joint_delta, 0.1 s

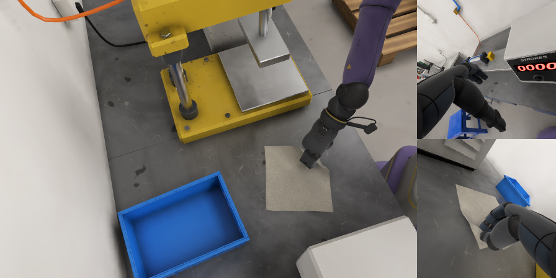R joints -45 33 3 108 -10 -30 57, 207 -428 15, 5 -2 -100, 94 -34 5, 0, tips 18 36 103, 26 51 106, 7 51 106. L joints 44 4 -75 114 6 -112 77, 348 -41 250, 0 0 -100, -100 0 0, 83, tips 17 11 104, 26 -92 107, 7 -92 107. Torso joints 498. Camera 618 -421 868, -35 -30 -89, -48 87 -11

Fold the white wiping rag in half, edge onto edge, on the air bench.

R500505499504503486509500t503525487i500479488m500488495 L500500500500500500500500
